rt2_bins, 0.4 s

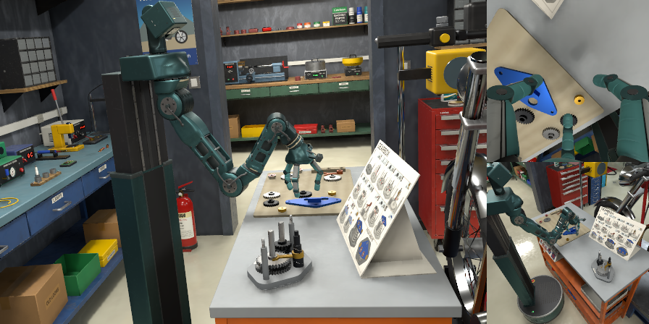R 485 126 99, 0 -1 -100, -75 -66 1, 91, tips 0 -54 153, 47 27 152, -47 27 153. Base. Camera 1264 -1413 633, -53 81 -24, 85 53 -9

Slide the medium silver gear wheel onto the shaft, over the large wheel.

0 90 194 120 128 127 176 97 128 128 128 128 128 128 128 128 128 128 128 128
